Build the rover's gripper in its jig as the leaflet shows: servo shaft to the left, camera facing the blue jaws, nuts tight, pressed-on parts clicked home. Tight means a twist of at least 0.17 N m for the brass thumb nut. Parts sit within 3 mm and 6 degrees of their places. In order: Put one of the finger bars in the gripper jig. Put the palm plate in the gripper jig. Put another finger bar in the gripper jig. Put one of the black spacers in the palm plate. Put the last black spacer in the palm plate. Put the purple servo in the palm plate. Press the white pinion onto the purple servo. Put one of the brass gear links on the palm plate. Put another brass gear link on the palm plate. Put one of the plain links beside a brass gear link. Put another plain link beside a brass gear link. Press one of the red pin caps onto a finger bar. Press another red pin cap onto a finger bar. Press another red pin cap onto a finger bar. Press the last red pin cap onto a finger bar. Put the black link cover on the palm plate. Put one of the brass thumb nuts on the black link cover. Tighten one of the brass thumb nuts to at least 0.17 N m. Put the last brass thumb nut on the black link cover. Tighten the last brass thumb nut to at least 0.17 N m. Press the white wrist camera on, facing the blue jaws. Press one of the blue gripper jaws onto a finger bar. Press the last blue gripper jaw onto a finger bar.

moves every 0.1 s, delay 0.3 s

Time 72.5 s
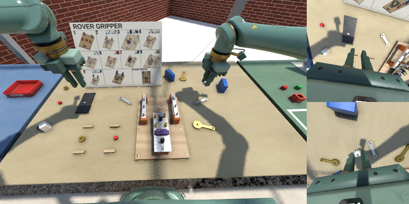C552 R563589349500600500521500402020e606526291 L431573328500600500600500503021e383512274

R468498468499478500500
R468499467500478500500
R468500465500478500500
R469501464499478500500
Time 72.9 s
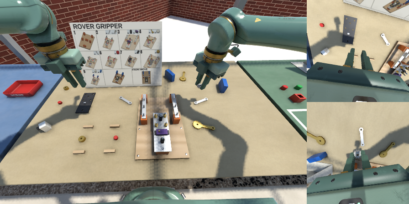C552 R550583336500600500550500414020e606521290 L431573328500600500600500503021e383512274

R470501465499478501500
R469500466499478501500
R468500466499479500500
R468500467500479500500
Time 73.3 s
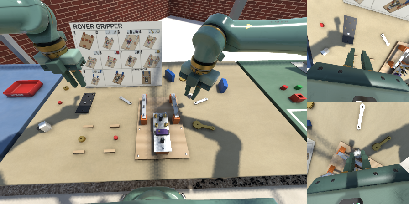C552 R536583321501600501576500435020e602520293 L431573328500600500600500503021e383512274

R468500468500478501500
R469500469499478501500
R470501469499479500500
R473504471500481500500
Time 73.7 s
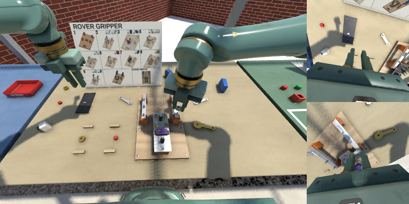C552 R522583307501600501593499463020e593518297 L431573328500600500600500503021e383512274

R478507476500484501500
R488512486500491501500
R496515494
R499510498
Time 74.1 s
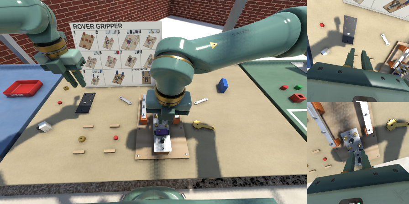C552 R509584294501600501600499494020e580517302 L431573328500600500600500503021e383512274

hold
hold
hold
hold
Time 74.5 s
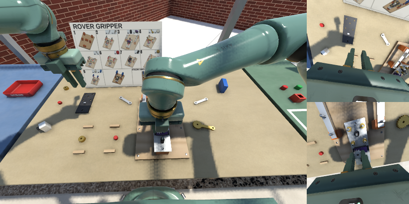C552 R506589290500600500600500502020e575520303 L431573328500600500600500503021e383512274

hold
R500500500
hold
R501500500
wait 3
R500500500
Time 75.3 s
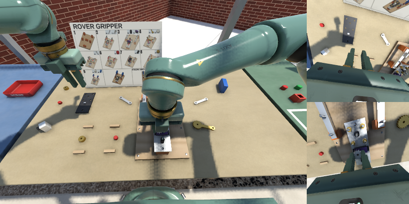C552 R506590290500600501600500502020e575520303 L431573328500600500600500503021e383512274

R500501500
R500503500
R501505500
R501506500
R500506500
R500504500
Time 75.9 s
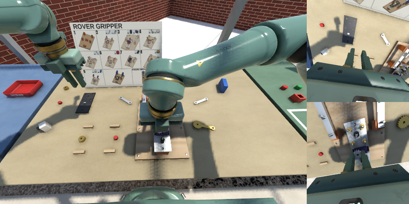C552 R506590290500600501600500502020e575521304 L431573328500600500600500503021e383512274

hold
hold
R501501500500500500500
hold
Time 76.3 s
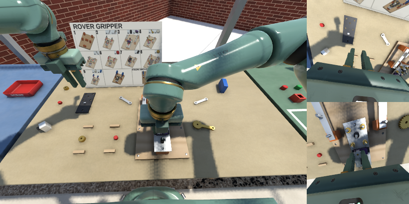C552 R506592290500600500600500502020e575522304 L431573328500600500600500503021e383512274

R501503500
R501504500
R500506500
R500508500
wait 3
R501504500
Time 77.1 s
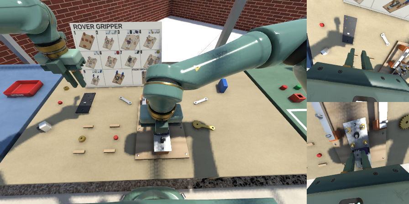C552 R506593291500600501600500502020e575522304 L431573328500600500600500503021e383512274

R501502499
R501499499
R500497499
R500496500
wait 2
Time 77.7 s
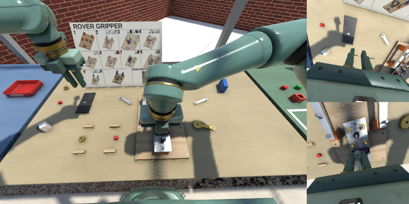C552 R506593290500600500600500502020e575522304 L431573328500600500600500503021e383512274

hold
R500501499
R500503499500500500514
R501503500500500500508
hold
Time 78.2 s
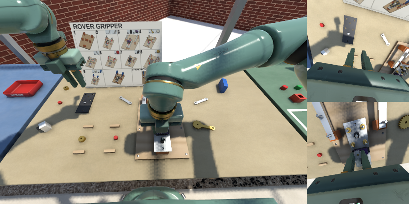C552 R506592290500600500600500502020e575522304 L431573328500600500600500503021e383512274

hold
R500499499
hold
hold
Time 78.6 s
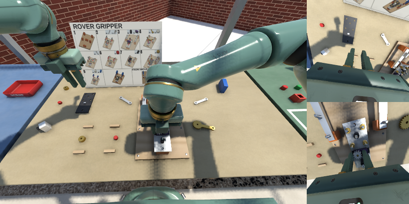C552 R506593290500600500600500502028e575522304 L431573328500600500600500503021e383512274

hold
R500489500
R501478502
R506474514501501500500
R513477528503503500500
R517485540504504500500
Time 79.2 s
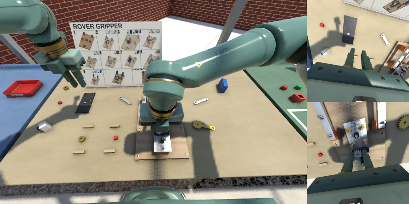C552 R506590290500600500600500502028e575521304 L431573328500600500600500503021e383512274

R520494547505504499500
R521499549505505499500
R521500549505505500500
R520499549506505500500
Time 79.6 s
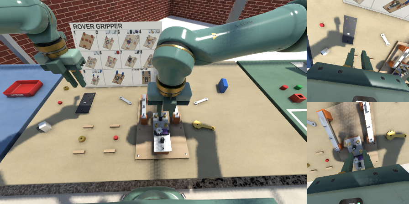C552 R512582304500600505600500498028e582515300 L431573328500600500600500503021e383512274

R520499549506505499500
R520499550506505499500
R521500550506504499505
R521501549506504499500
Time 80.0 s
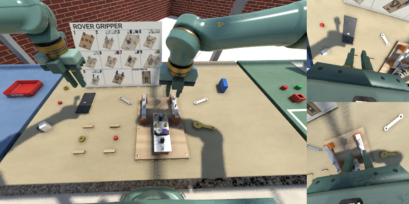C552 R521581326501599512600500490028e588515298 L431573328500600500600500503021e383512274

R521501550506505499497
R521501549506505499500
R521500549506505499500
R521500549506505499500
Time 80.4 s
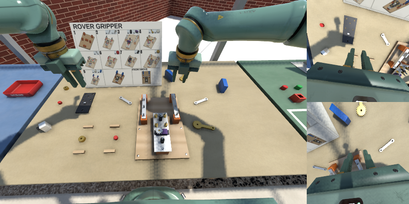C552 R530581347503598519599500484031e589516298 L431573328500600500600500503021e383512274

R521502549506505498500
R519508548506504498500
R516516544506504499500
R513527533505503499500
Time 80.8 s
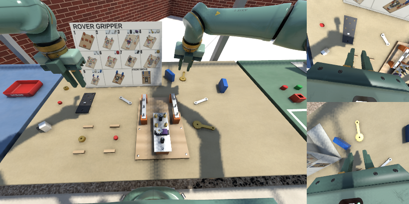C552 R540582369506596526597500476030e585519301 L431573328500600500600500503021e383512274

R509536521504502499500
R504534511
R501525503
R499514500
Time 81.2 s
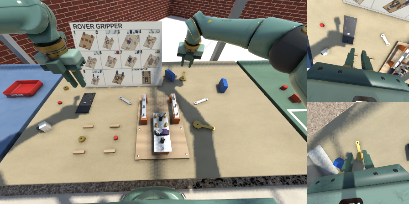C552 R547591386510595531596500471030e576527304 L431573328500600500600500503021e383512274

hold
hold
hold
R500506497
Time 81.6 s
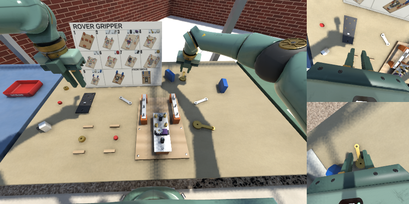C552 R548600388510594532595500470030e574535306 L431573328500600500600500503021e383512274

R499513496500499500500
R499514497
R500512498
hold
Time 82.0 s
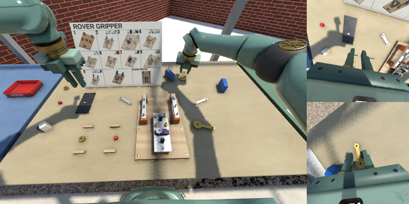C552 R548602387510594533596500470030e574535306 L431573328500600500600500503021e383512274

R500501499
hold
R500499500500500500470
hold
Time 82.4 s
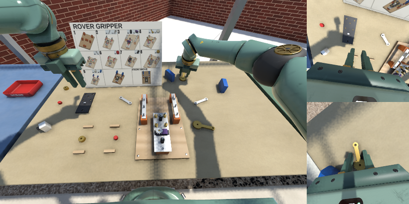C552 R548606386510594533596500471030e575538305 L431573328500600500600500503021e383512274

hold
R500500499
R500495499
R500487499
R500482499
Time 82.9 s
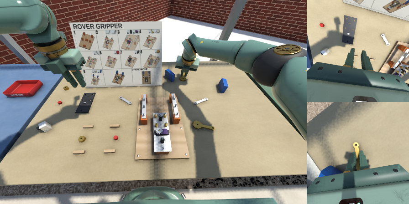C552 R548606387510594533596500471011e574538306 L431573328500600500600500503021e383512274

R499482499
R500487499
hold
hold
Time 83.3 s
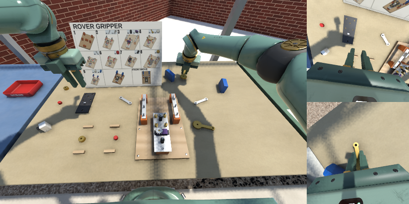C552 R548601386510594533596500471011e575535305 L431573328500600500600500503021e383512274

R500499500
hold
hold
R500482496500499500500
R498466492500497500500
